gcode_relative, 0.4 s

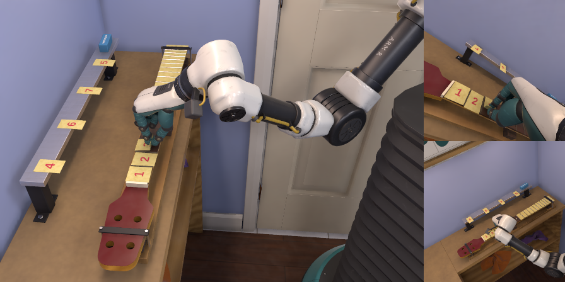R 592 -333 63, 13 -10 -99, 74 -65 17, 0, tips 15 39 124, 17 51 125, 6 44 68, -10 41 61, -21 40 55. Base. Camera 800 279 617, -37 -65 -66, -87 50 0

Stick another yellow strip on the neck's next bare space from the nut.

G91 G1 X1.1 Y-0.8 Z-2.6 A4.4 B6.0 C0.2 S0.3
